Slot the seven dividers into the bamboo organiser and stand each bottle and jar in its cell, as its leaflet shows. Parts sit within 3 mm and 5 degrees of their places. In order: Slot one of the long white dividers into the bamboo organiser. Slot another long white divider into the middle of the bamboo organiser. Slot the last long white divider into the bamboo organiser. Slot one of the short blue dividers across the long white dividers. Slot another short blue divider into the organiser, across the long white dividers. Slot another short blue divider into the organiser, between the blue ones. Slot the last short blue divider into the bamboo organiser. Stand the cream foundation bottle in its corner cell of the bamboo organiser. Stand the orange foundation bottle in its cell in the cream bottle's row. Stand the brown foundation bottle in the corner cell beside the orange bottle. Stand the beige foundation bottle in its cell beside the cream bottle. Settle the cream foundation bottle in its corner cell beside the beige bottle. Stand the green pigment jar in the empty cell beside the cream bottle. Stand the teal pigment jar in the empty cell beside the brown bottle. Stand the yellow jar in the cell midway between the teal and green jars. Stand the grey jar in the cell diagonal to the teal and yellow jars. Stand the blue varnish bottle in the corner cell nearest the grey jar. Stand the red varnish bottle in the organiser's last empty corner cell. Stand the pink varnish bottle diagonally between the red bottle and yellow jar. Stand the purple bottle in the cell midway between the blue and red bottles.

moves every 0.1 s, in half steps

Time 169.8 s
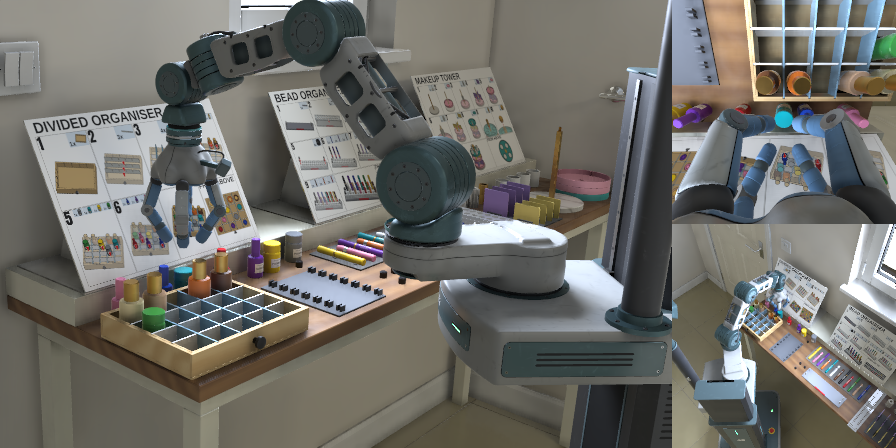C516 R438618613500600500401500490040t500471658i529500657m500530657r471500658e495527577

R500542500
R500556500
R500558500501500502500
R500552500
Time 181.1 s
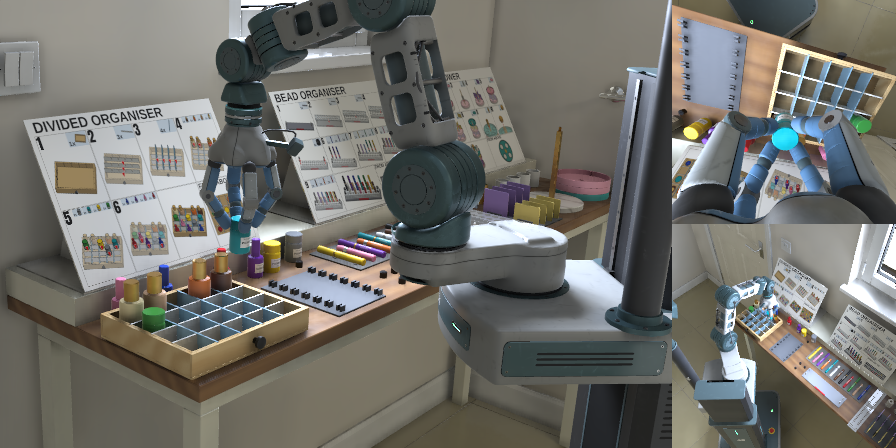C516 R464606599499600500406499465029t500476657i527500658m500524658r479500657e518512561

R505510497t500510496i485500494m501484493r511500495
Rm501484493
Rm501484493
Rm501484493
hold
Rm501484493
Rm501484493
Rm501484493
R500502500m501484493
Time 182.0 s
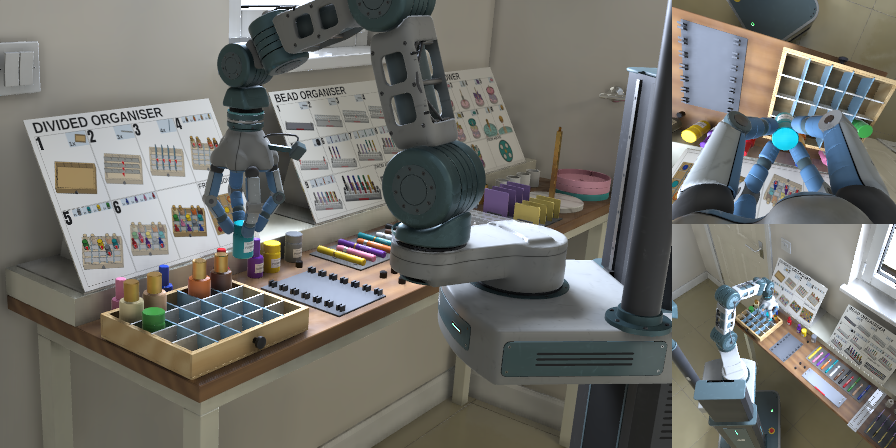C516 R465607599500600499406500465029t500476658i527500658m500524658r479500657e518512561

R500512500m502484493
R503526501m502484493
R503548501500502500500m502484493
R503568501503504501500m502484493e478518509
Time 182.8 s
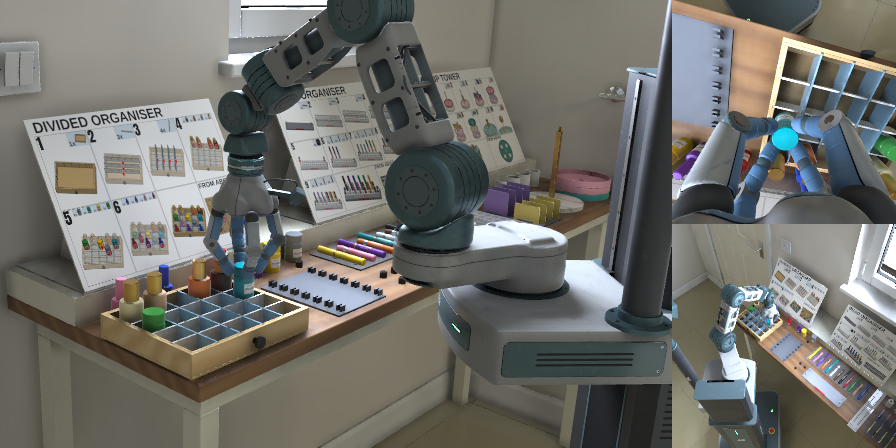C516 R465627599500600500406500467029t500476658i527500658m500524658r479500657e510517566

R501536497m502479490r517500492
R502522499m502479490
Rt500511495i482500492m502482491r514500493
Rt500509497i485500494m502484493r511500495
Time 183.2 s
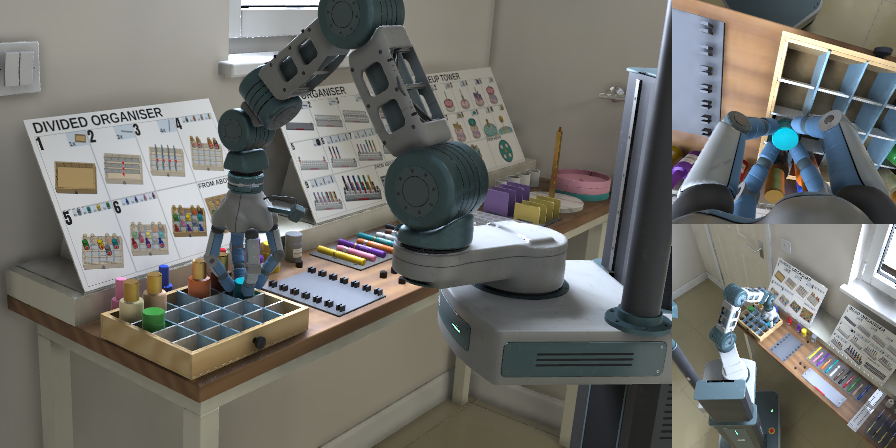C516 R466633599500600500406500467029t500476657i527500658m500524658r479500657e508519568

Rm502484493
Rt500510496m502484493
Rt500508497i488500495m502488495r509500496
R500500500t500503499i496500499m501496499r503500499
Rt500499500i501500500m500501500r499500500
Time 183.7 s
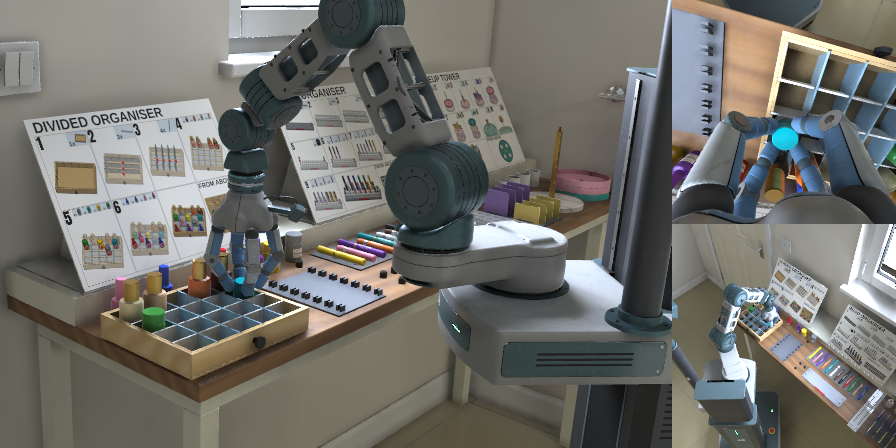C516 R466633599500600500406500467030t500476658i527500658m500524658r478500657e508519568

Rt500497500i503500500m500503500r497500500
Rt500495500i505500500m500504500r496500500
hold
Ri501500500
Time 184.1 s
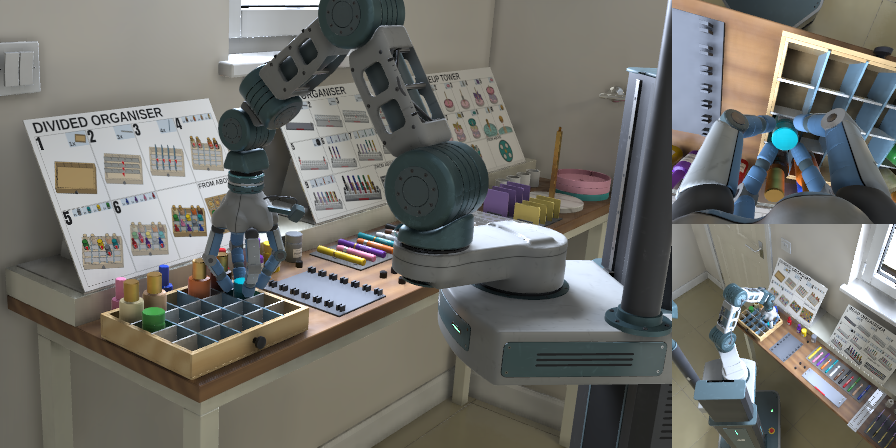C516 R466633599500600500406500467038t500471658i531500658m500528659r474500657e508519568

Ri498500499m500502499r497500499
R500498500m500501499r497500500
R500490500
R500476500
R500452500i499500500
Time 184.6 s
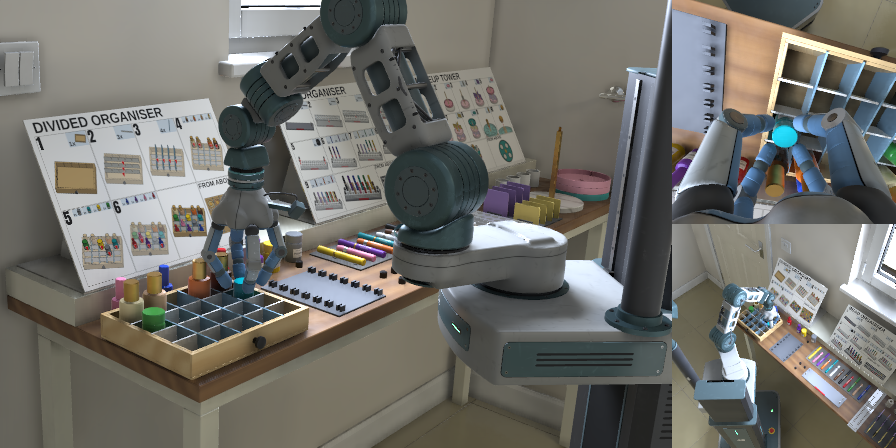C516 R466631599500600500406500467040t500470658i530500657m500530658r471500657e509518567

R501434502t500501499
R500432509m500499500
R502442521500502500500
R508462545500506500500
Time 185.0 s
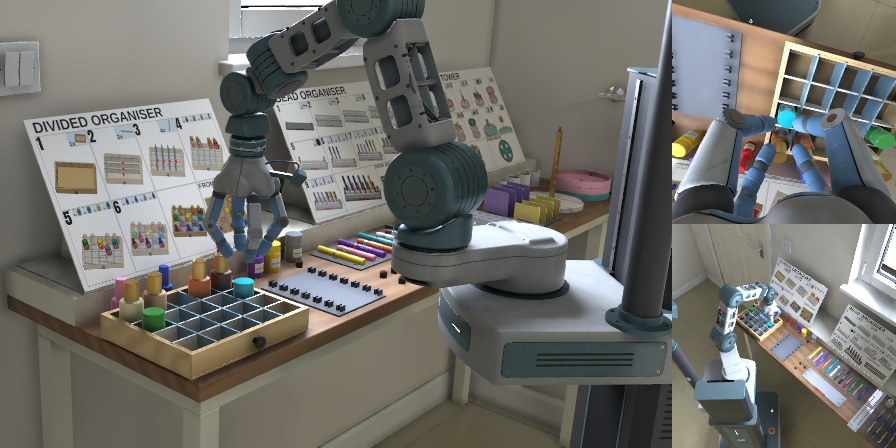C516 R466617601500600500406500467039t500471657i529500657m500529658r471500657e515514564

R512482570500508500500
R515496589499510498500
R517500600499512498500
R518500603500512500500
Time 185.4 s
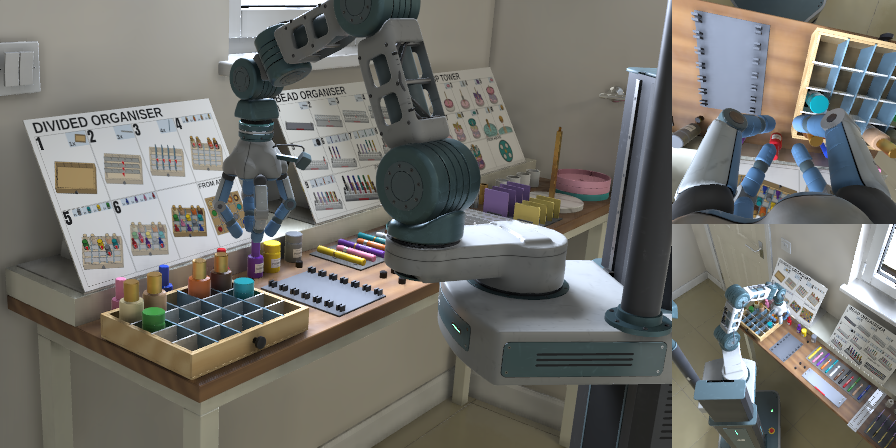C516 R468615619500600500403500474038t500471657i529500657m500529658r471500657e513515574

R518502603501512502500
R518502602500512500500
R517504600500512500500
R515510596501512502500e492528565
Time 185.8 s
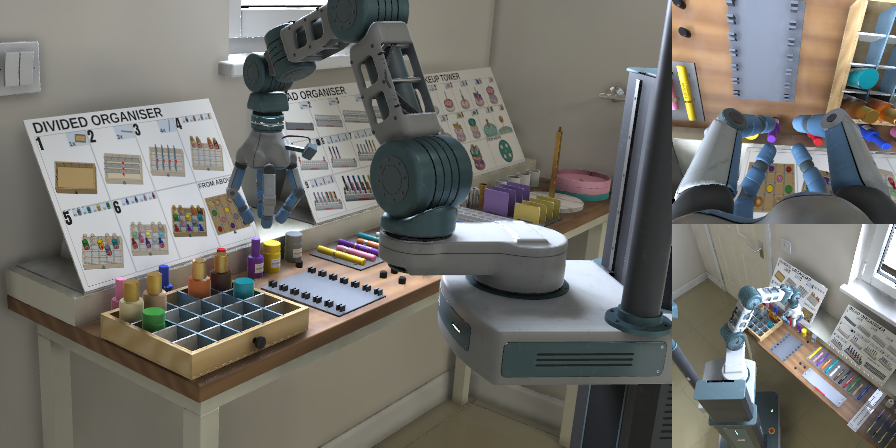C516 R472615641500600499401500483038t500471657i529500657m500529658r471500657e511519589

R515516589503510501500
R511524569502508499500
R507532548500506500500
R505528527
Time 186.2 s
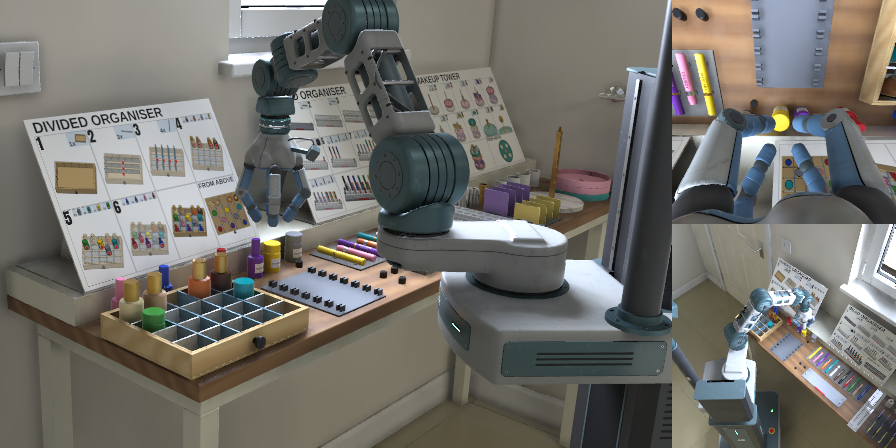C516 R474620656500600499401500489038t500471657i529500657m500529658r471500657e508525601

R503520510
R500510500503500501500
hold
hold
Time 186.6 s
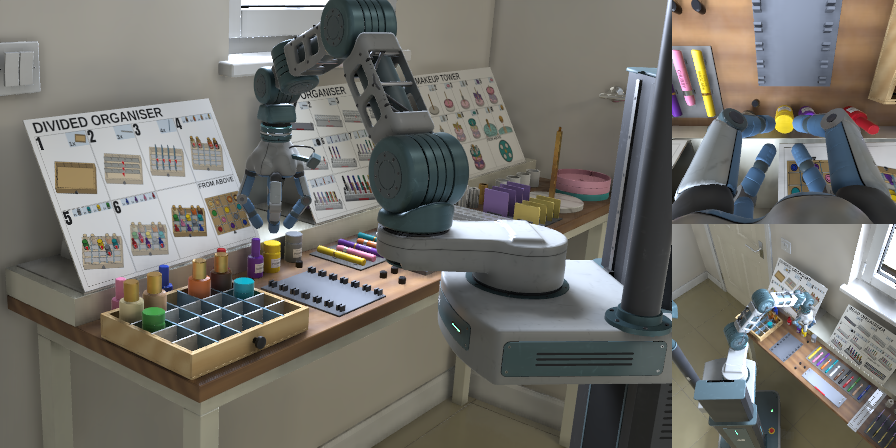C516 R474623657500600500401500490038t500471657i529500657m500529658r471500657e508526602

hold
hold
R500512500t500495500i504500500m500505500r495500500
R500526500
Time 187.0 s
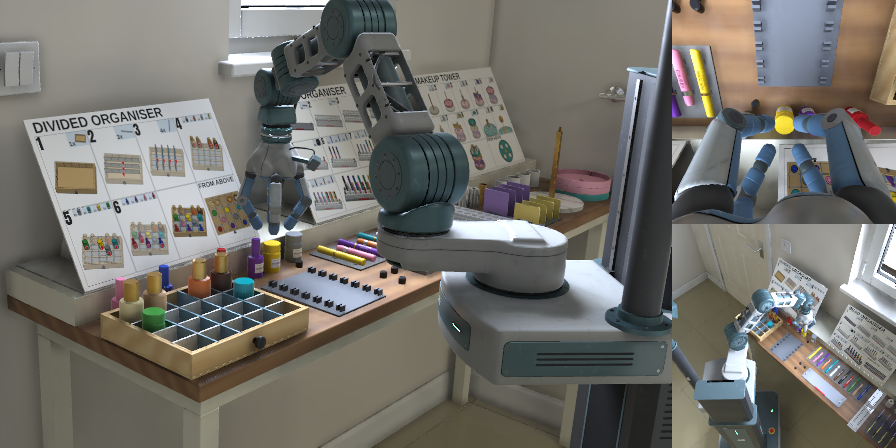C516 R474625657500600500401500490042t500469657i531500658m500530658r469500657e508526602

R501544497i504500500
R501552497
R501542497
R500528500
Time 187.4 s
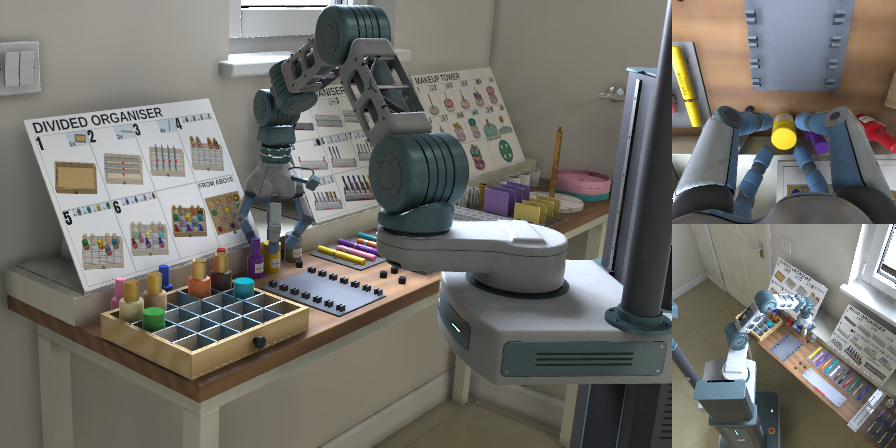C516 R474634657500600500401500490048t500466657i533500658m500533658r466500657e506529605

R500512500
hold
hold
Rt500504500i495500500m500494500r505500500
hold
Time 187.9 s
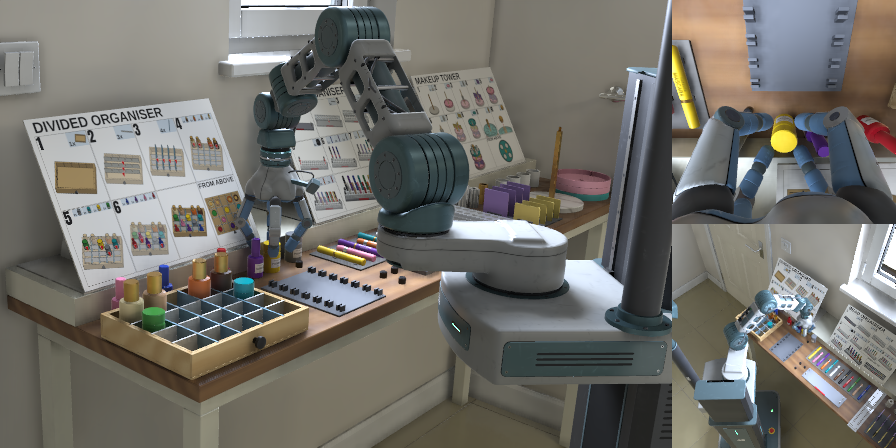C516 R474635657500600500401500490044t500468657i532500658m500531658r468500657e506530605

Rt500504500i495500500
Rt500504500i495500500m500494500r505500500
Rt500504500i495500500m500494500r505500500
Rt500504500i495500500m500494500r505500500
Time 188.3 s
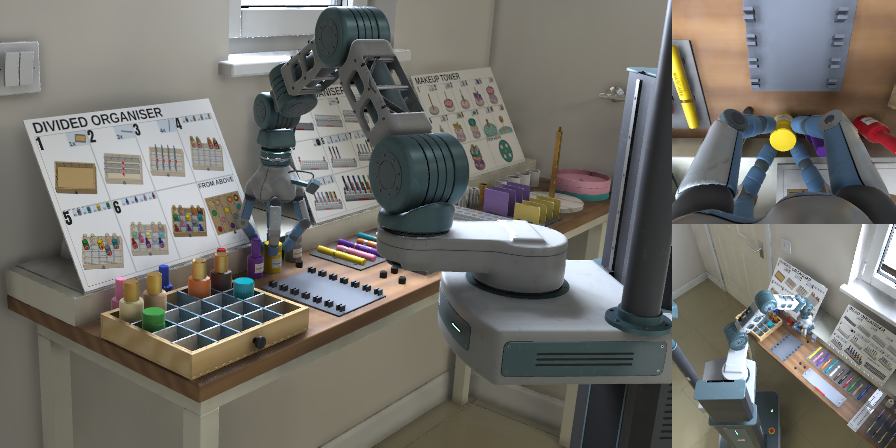C516 R474635657500600500401500490033t500473657i526500658m500525658r474500658e506530605

Rt500504500i495500500m500494500r505500500
Rt500502499i496500498m500495498r503500498
Rt500506497i490500495m500489494r510500495
Rt500510495i483500492m500482491r517500492
Rt500512495i482500491m500481490r518500491
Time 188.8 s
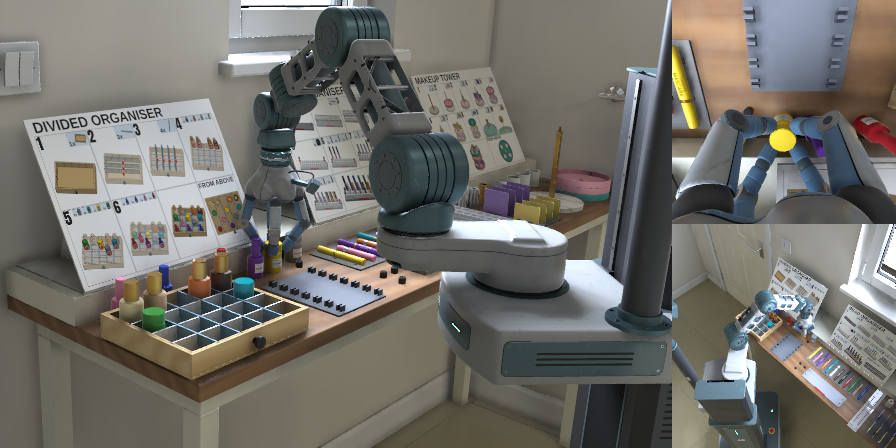C516 R474635657500600500401500490030t500474657i524500657m500523657r475500657e506530605

Rt500511495r518500492
hold
Rr517500492
R500498500
R500488500
R500474500
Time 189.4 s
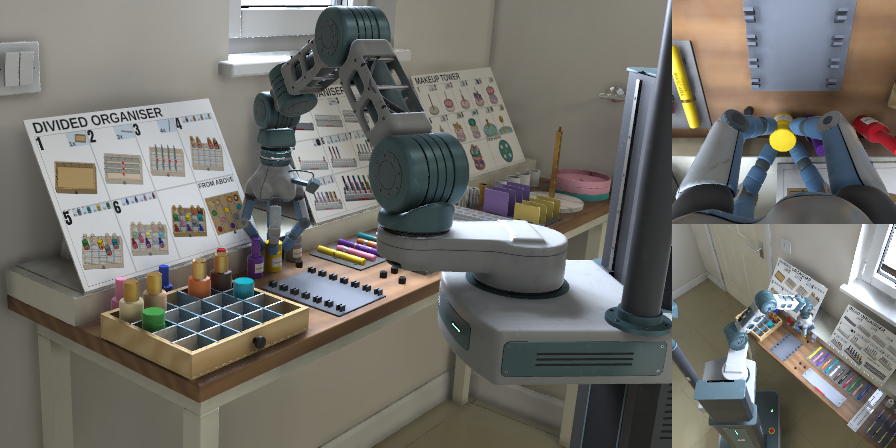C516 R474634657500600500401500490029t500475656i524500657m500523657r475500657e506530605

R500450500
R500426500
R499412498
R499408494
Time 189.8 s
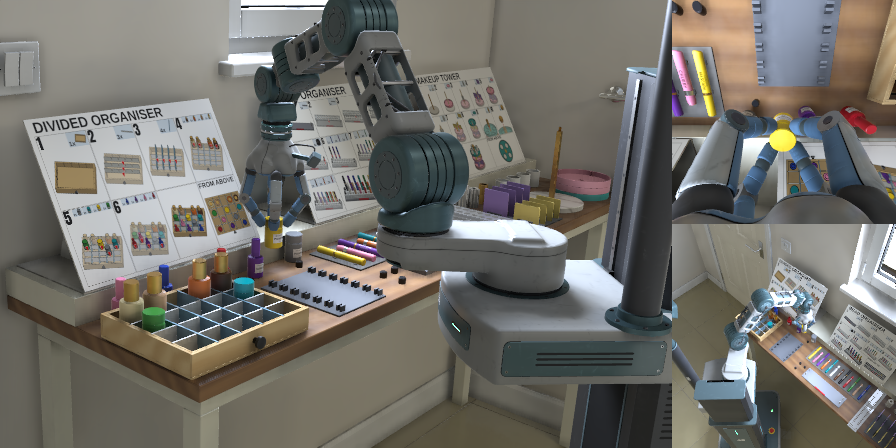C516 R474620657500600501401500489029t500475656i524500657m500523657r475500657e509524601

R493424479499504498500
R487446459500508500500
R475472432498512501500
R469490412498514501500
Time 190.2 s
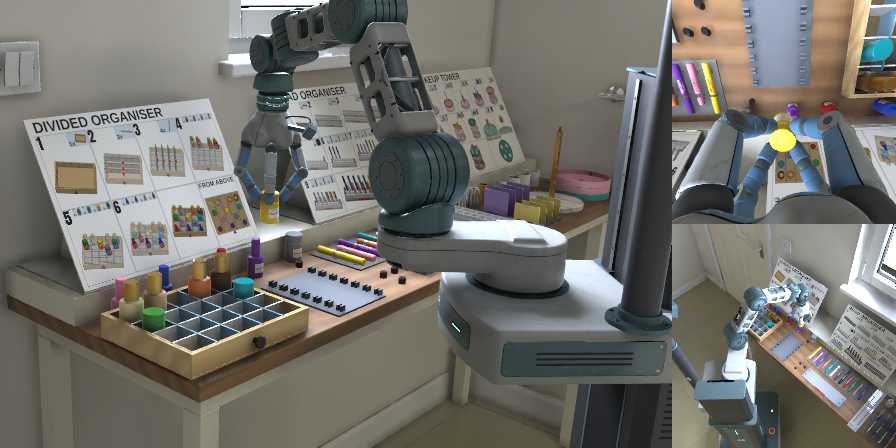C516 R472607648499600500400499495029t500475656i524500657m500523657r475500657e511519592

R466498402499516498500
R466500401499516498500
R466500401500516500500
R467502400500516500500
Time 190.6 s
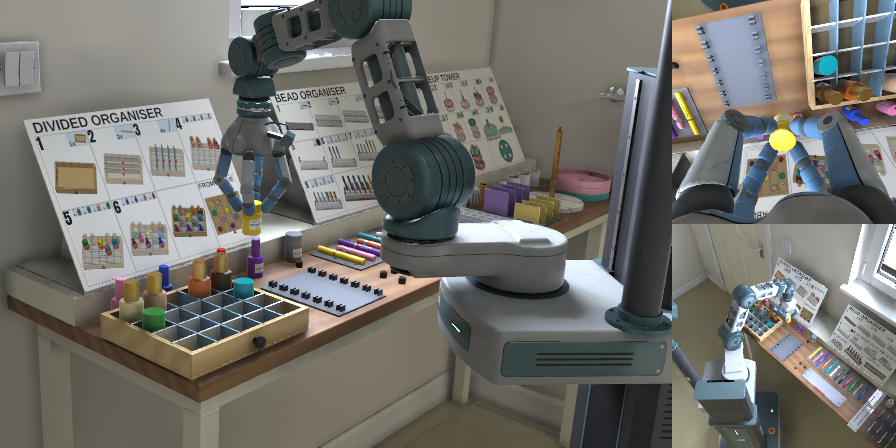C516 R465607627500600501400500507029t500475656i524500657m500523657r475500657e511516578

R467500400500516500500
R466500401498516501500e499500442
R466500401498516501500
R467500400499516498500
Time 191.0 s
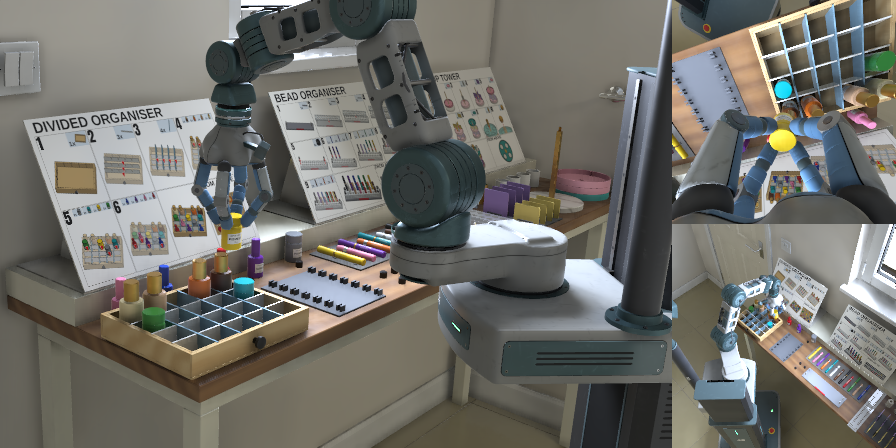C516 R458608605500600500402499519029t500475656i524500657m500523657r475500657e512515565

R467500404499516498500
R468500410498514501500
R473500424498512501500
R480500441500510500500
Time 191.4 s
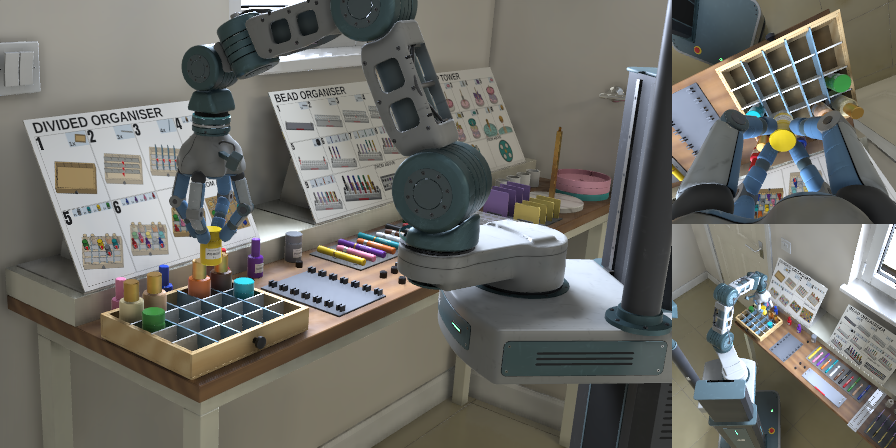C516 R452608586500600500404500530029t500475656i524500657m500523657r475500657e512515556

R486500460500506500500
R491500475
R497500490498502501500
R499500498
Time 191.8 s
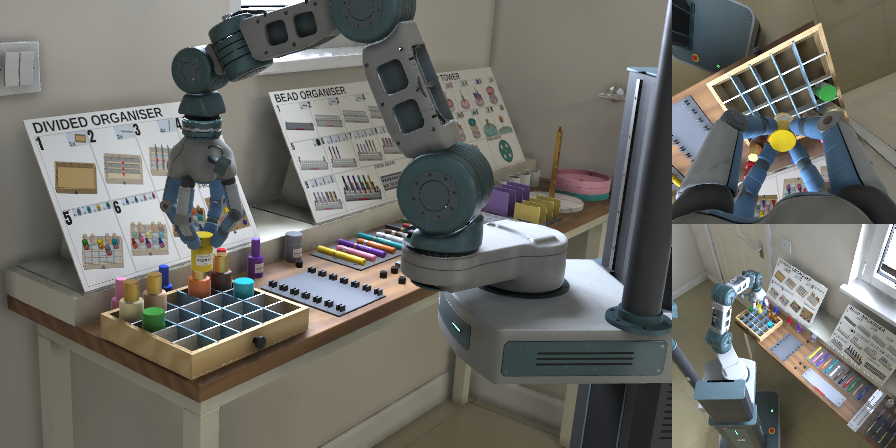C516 R450608580500600500405500533029t500475656i524500657m500523657r475500657e511515554

hold
hold
hold
R500512500
R500526500
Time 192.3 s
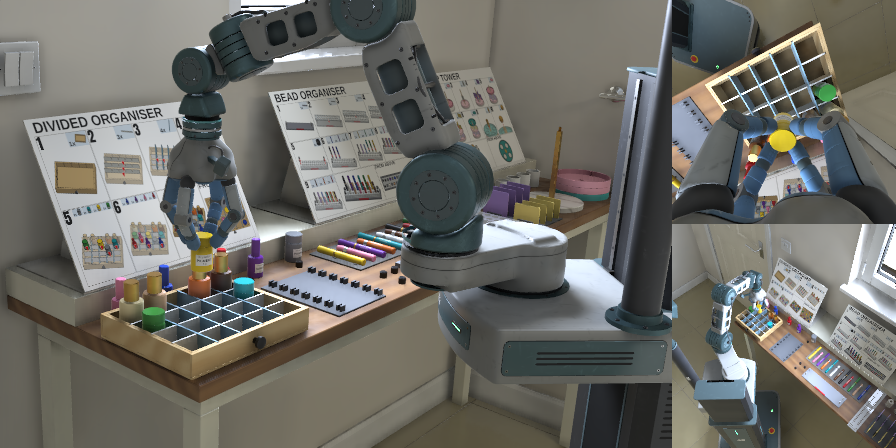C516 R450609580500600500406500533029t500475656i524500657m500523657r475500657e511515554

R498550501
R498568501
R500572500
R500564500
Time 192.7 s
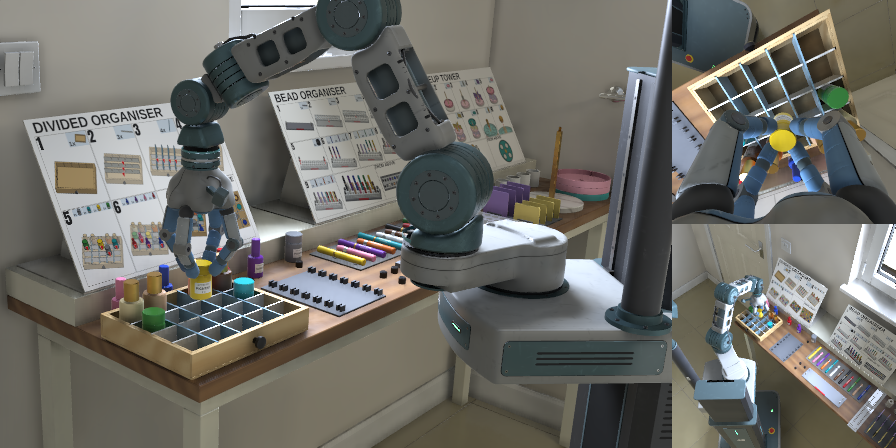C516 R450622580500600499406500533029t500475656i524500657m500523657r475500657e506519556

R502556499
R500550500
R500536500
R500522500
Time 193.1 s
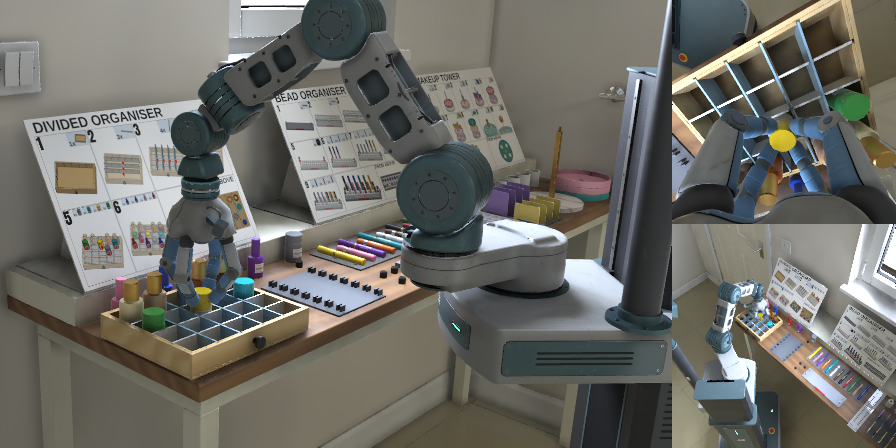C516 R450632580500600500406500533029t500475656i524500657m500523657r475500657e502522558

R502510499
hold
R500500500
hold
Rt500508497i487499494m499486494r513499494
Rt500503499i496500498m500495498r505500498
Rt500499500i501500500m500501500r499500500
Rt500497500i503500500m500503500r497500500
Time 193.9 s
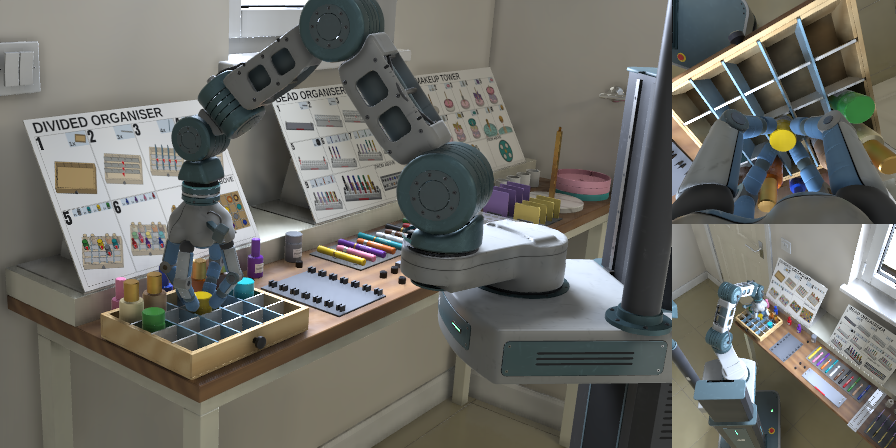C516 R450633580500600500406500533031t500474657i525500657m500524658r475500657e501522558

Rt500496500i504500500m500504500r496500500
Ri503500500
Rt500499500i503500500m500505500
Ri503500500r498500500
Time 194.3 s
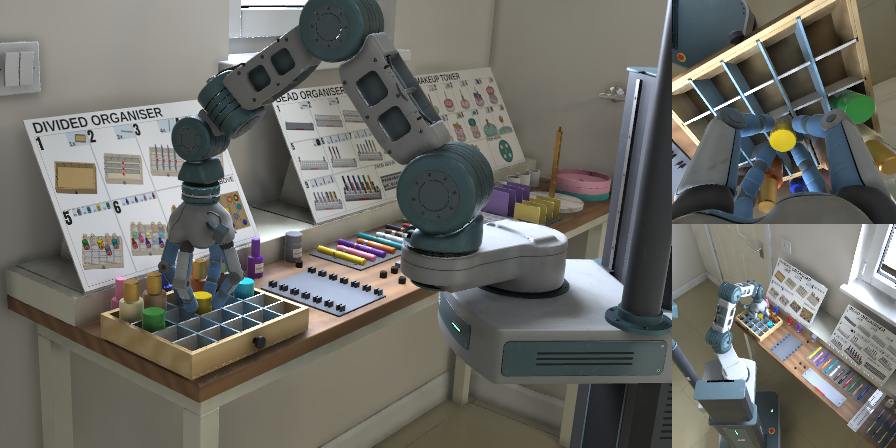C516 R450633580500600500406500533039t500470657i528500657m500528658r471500657e501522558

R500498500t500500501
R500486500t500499501
R501470502m500501500
R502446508
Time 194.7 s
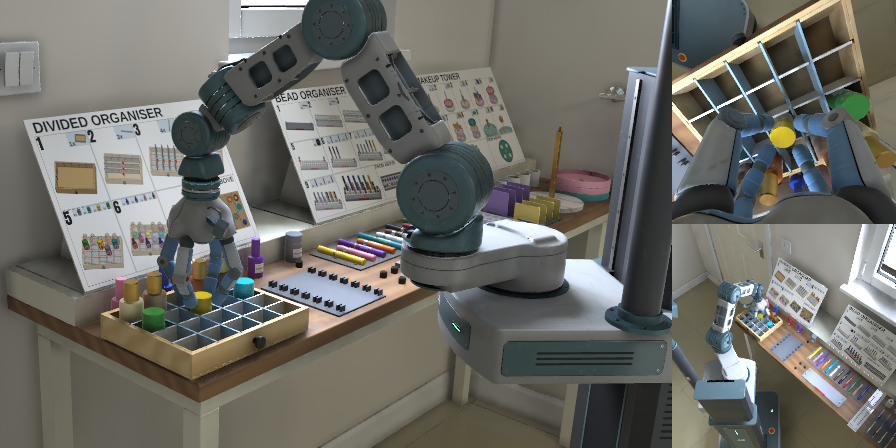C516 R450630580500600500406500533042t500470658i531500657m500531658r470500657e503521558

R508430519500498500500
R517438545502494499500
R527458572502490499500
R535480592499488498500
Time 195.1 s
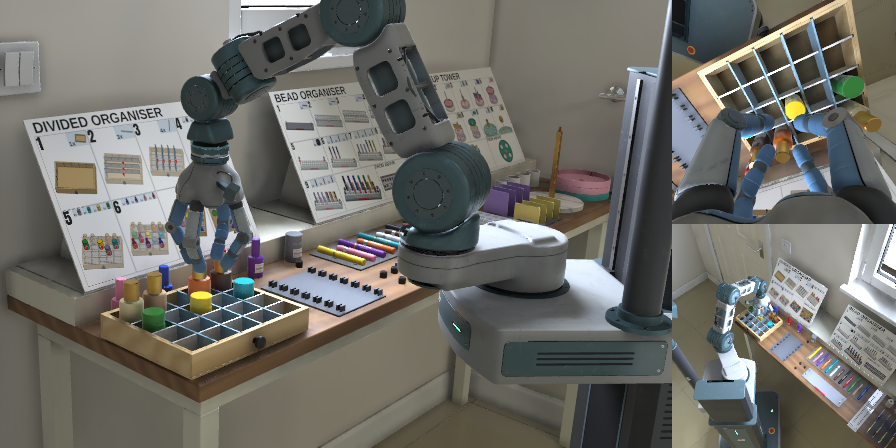C516 R453618589500600501404499529043t500469658i531500657m500531658r470500657e508517560

R540492601499486498500e508504545
R542500605500486500500
R541500603500486500500
R541500607500486500500
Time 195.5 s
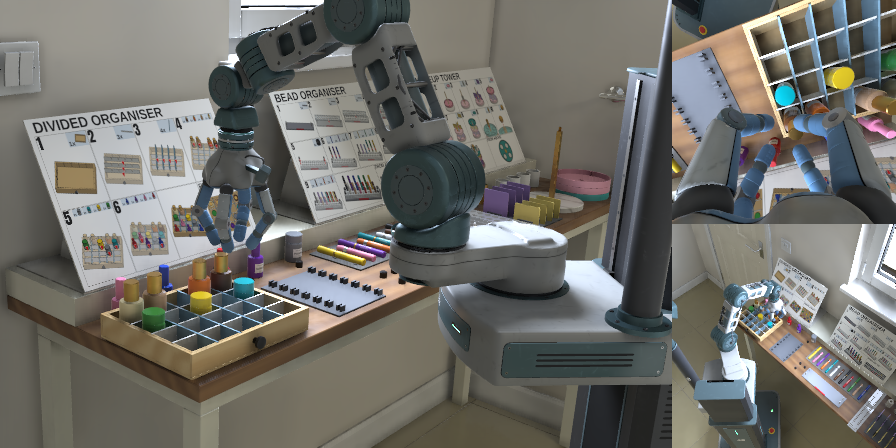C516 R461617611500600500402500519043t500469658i531500657m500531658r470500657e510517570

R541500607500486500500
R540500606502486499500
R539500604502486499500
R540500606500488500500
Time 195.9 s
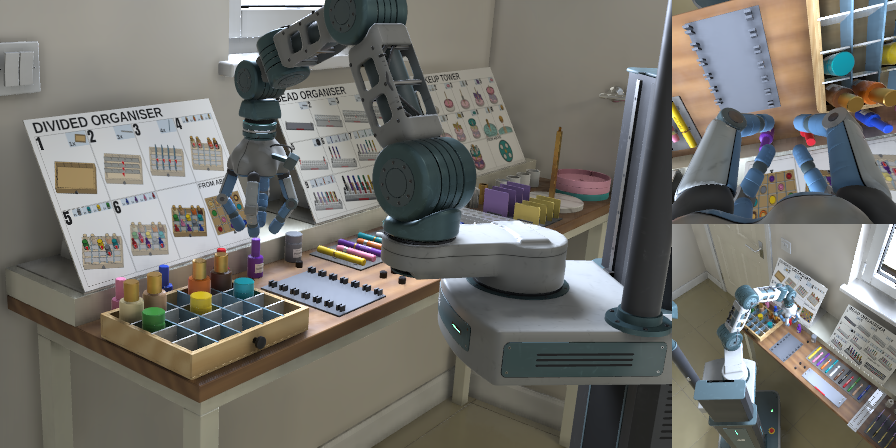C516 R469617634500600500400500508043t500469658i531500657m500531658r470500657e510519584

R542500605500488500500
R542502605502486499500
R539504604502486499500
R538510602501488502500
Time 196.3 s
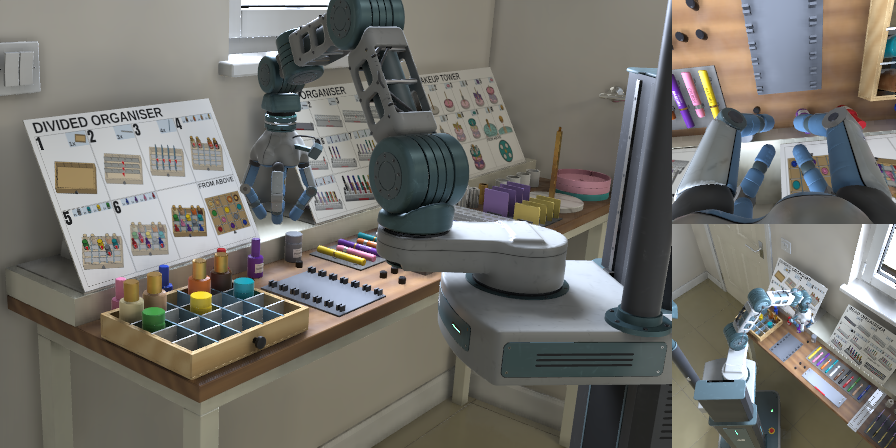C516 R477617657501600500400501498043t500469658i531500657m500531658r470500657e511523600

R537518596501488502500
R530530574501490502500
R520536551503492501500
R510534527e496526522
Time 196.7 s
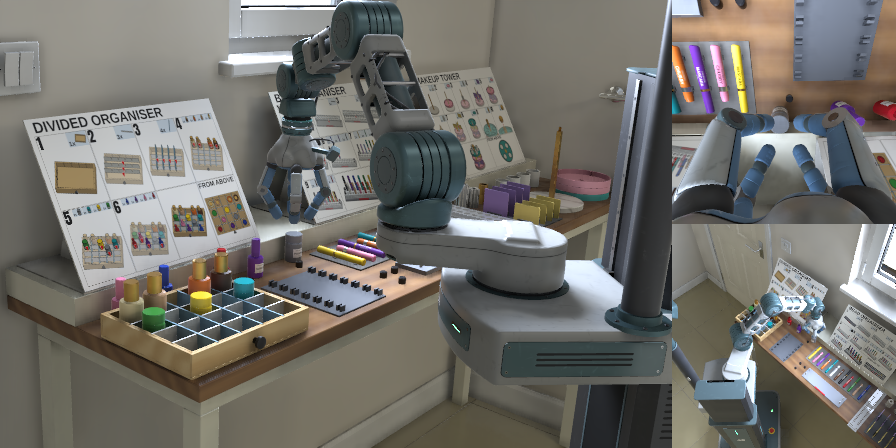C516 R483623673500600500400500490043t500469658i531500657m500531658r470500657e512528614

R504524512
R501512502
R500504500500500500500
hold
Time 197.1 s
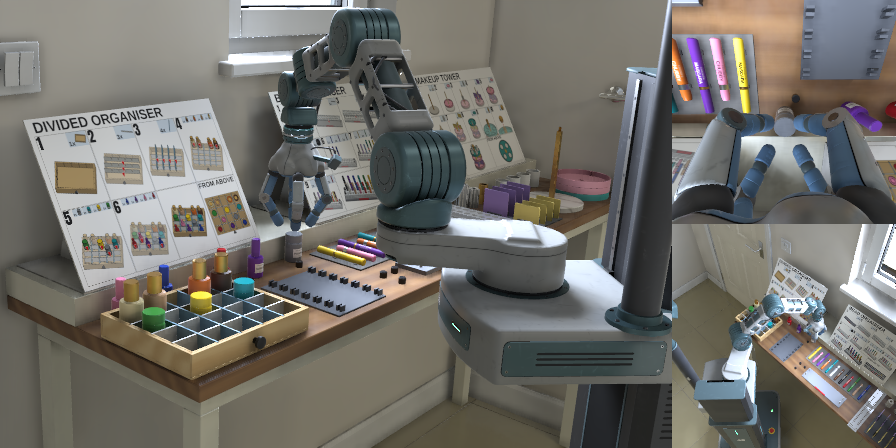C516 R484627675500600500401500490043t500469658i531500657m500531658r470500657e511531615

hold
hold
R504502495t500497500i503500501m500503500r497500501
R507508492
R506518490i503500500m500502500r497500500
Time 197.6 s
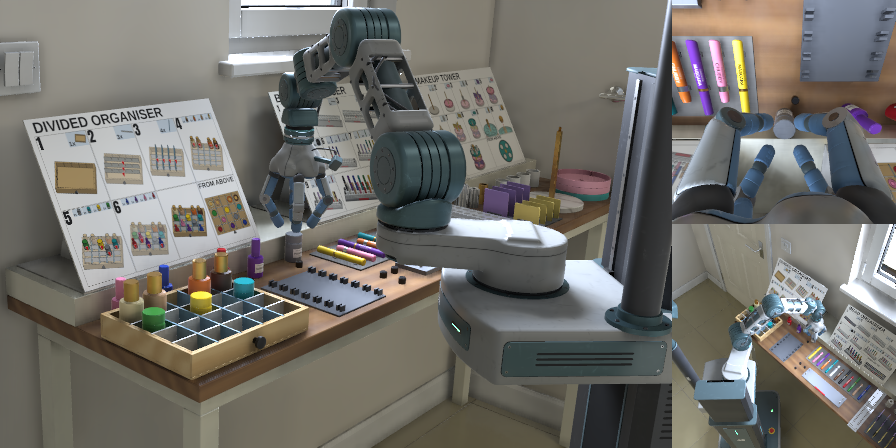C516 R485627674500600500401500490047t500467658i532500658m500533658r468500658e512531615

R503524494
R501520497
R502514499
R503508496
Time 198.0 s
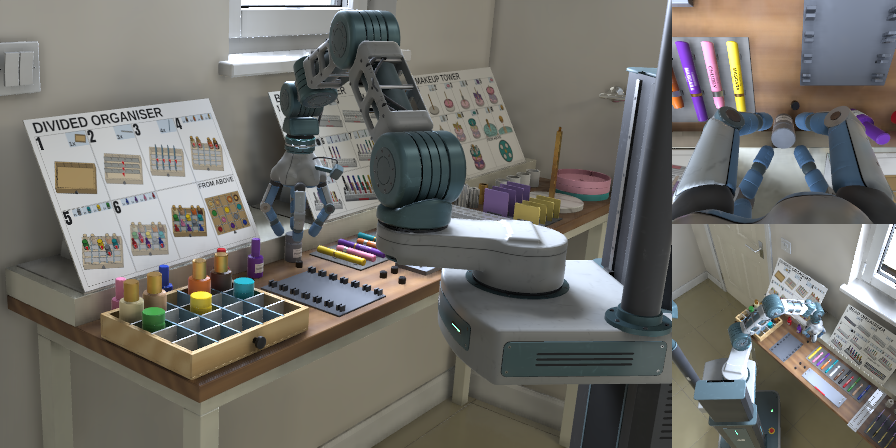C516 R485632673500600500401500490048t500466658i534500657m500533658r466500657e511532615

R506506494
R506506494
R506508494
R503510496
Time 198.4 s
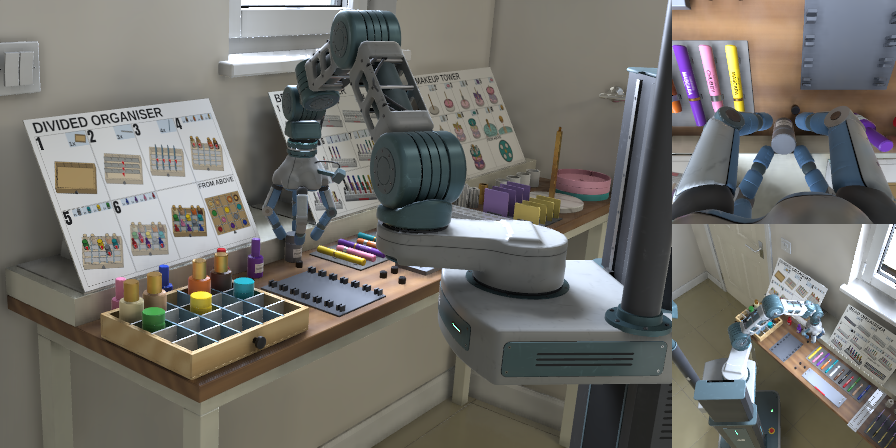C516 R486633672500600500401500490048t500466658i534500657m500533658r466500657e512532615

R502512499
hold
hold
hold
Rt500506500i495500500m500494500r504500500
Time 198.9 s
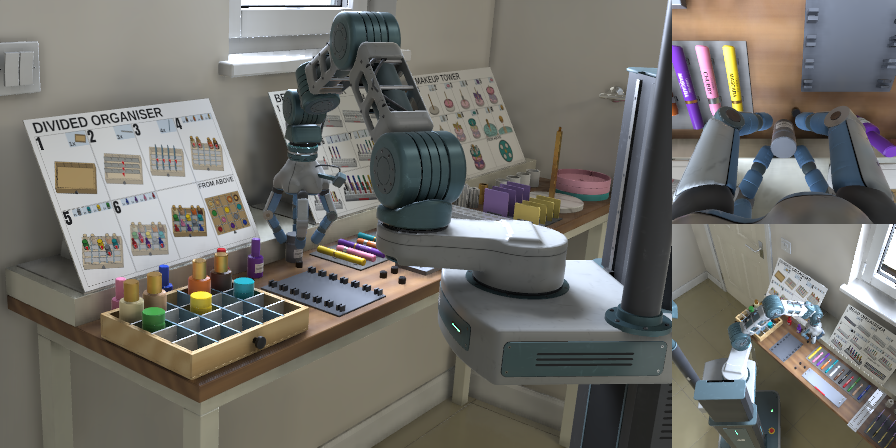C516 R487635672500600500401500490048t500466658i534500657m500533658r466500657e512532615

hold
Rt500506500r504500500
Rt500506500i495500500m500501500r498500500
Rt500506500i495500500
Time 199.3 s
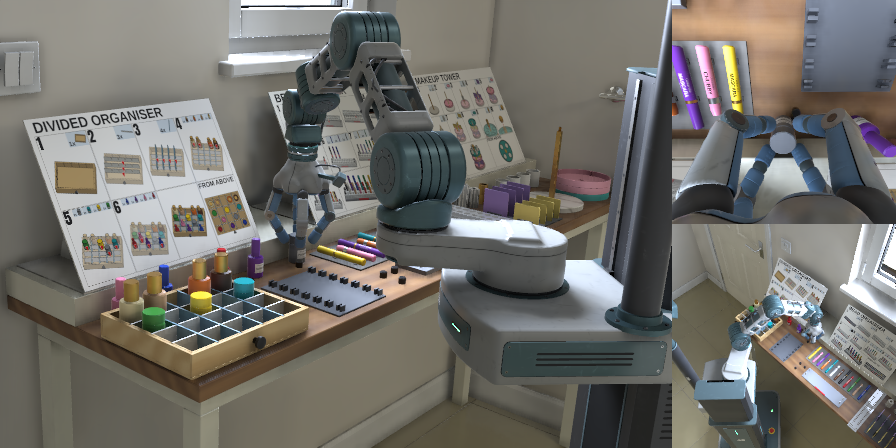C516 R487635672500600500401500490036t500473658i529500657m500529658r469500657e512532615

Rt500506500
Rt500506500i495500500r499500500
Rt500506499i495500500
Rt500506499i495500500
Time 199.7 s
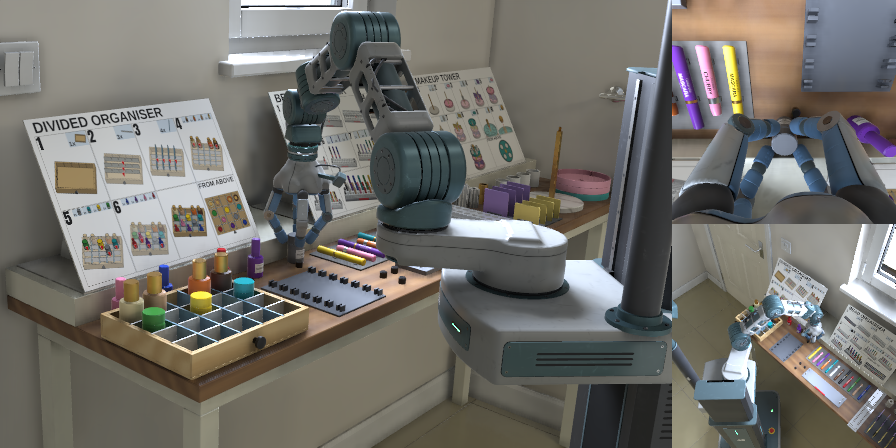C516 R487635672500600500401500490032t500480658i523500657m500531658r467500657e512532615

Rt500501499i495500500
Rt500499500i495500500
Rt500501500i499500500m500498499
Rt500506498i494500497m500491497r507500498
